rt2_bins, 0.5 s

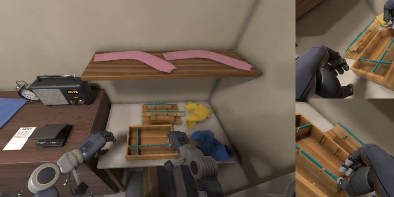R 397 -134 873, 29 11 -95, 94 18 31, 9, tips 15 36 124, 21 59 125, 4 61 125, -12 60 121, -28 63 110. L 368 152 937, 37 -29 -88, -70 54 -47, 29, tips 15 -25 124, 21 -69 125, 4 -69 125, -12 -70 122, -28 -72 109. Base. Head -3 44. Camera 113 -4 1474, 71 -4 -70, -5 -100 0

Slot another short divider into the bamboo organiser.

0 174 133 157 121 135 118 238 127 121 131 128 131 130 128 128 129 128 128 128 128 128 128 128 128 128 128 128 128 177 128 128 128 128 128 128 128 128 128 128 128 128 128 128 128 128 128 128 128 128
